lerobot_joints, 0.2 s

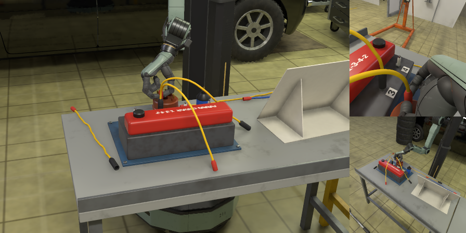R joints -51 4 115 -24 -87 74, 457 362 126, 7 39 -92, 94 -34 -7, 3, tips 23 39 129, 25 68 130, 8 54 76, -13 52 68. Torso joints 680. Base. Camera 1418 1545 843, -58 -67 -46, -76 65 2
{"j1.pos": -51.1, "j2.pos": 3.5, "j3.pos": 114.7, "j4.pos": -24.4, "j5.pos": -87.1, "j6.pos": 73.7, "grip.pos": 2, "thumb_x.pos": 23.3, "thumb_y.pos": 39.3, "thumb_z.pos": 128.5, "index_x.pos": 24.5, "index_y.pos": 68.4, "index_z.pos": 130.0, "middle_x.pos": 7.9, "middle_y.pos": 53.6, "middle_z.pos": 76.2, "ring_x.pos": -13.4, "ring_y.pos": 51.6, "ring_z.pos": 68.3, "t1.pos": 680.0, "forward.pos": 0.0, "left.pos": 0.0, "turn_left.pos": 0.0}

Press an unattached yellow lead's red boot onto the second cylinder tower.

{"j1.pos": -51.2, "j2.pos": 2.6, "j3.pos": 114.6, "j4.pos": -24.8, "j5.pos": -85.3, "j6.pos": 74.5, "grip.pos": 0, "thumb_x.pos": 24.3, "thumb_y.pos": 56.0, "thumb_z.pos": 120.5, "index_x.pos": 27.5, "index_y.pos": 53.3, "index_z.pos": 121.8, "middle_x.pos": 7.9, "middle_y.pos": 53.4, "middle_z.pos": 78.2, "ring_x.pos": -13.4, "ring_y.pos": 50.9, "ring_z.pos": 68.6, "t1.pos": 679.8, "forward.pos": -0.2, "left.pos": 0.0, "turn_left.pos": 0.0}
